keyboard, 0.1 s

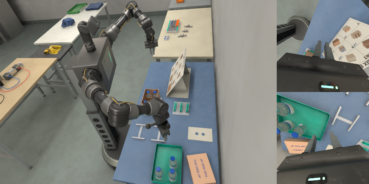R -17 1045 658, 0 100 0, -33 0 94, 44. L -31 925 1445, 0 100 0, 100 0 6, 12. Base. Camera 1222, -12 69 72, 99 17 0

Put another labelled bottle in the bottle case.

R> d7 s22 q2
